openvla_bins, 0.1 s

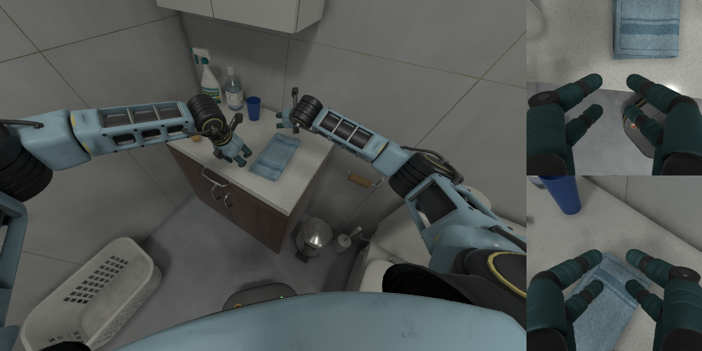R 98 -216 694, -9 -20 98, 99 -10 7, 23, tips 19 -19 131, 19 19 131, -19 20 131, -19 -20 131. L -85 -60 584, 17 31 94, 87 39 -29, 23, tips 19 20 131, 19 -19 131, -19 -20 131, -19 19 131. Camera 1430, 0 -60 -80

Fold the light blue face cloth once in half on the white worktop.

128 128 128 128 128 128 52 128 128 128 128 128 128 128 128 128 128 128 128 127 129 128 128 128 128 53 128 128 128 128 128 128 128 128 128 128 128 128
